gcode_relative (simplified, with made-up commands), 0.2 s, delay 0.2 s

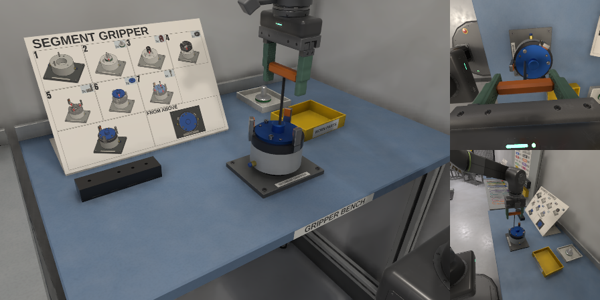R 451 124 220, 0 0 -100, 100 1 0, 79. Base. Camera -38 579 459, 72 -48 -51, -55 -84 1

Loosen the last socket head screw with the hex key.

G91 G1 X-0.5 Y-5.8 Z1.3 A0.0 B0.0 C-23.1 S69.5
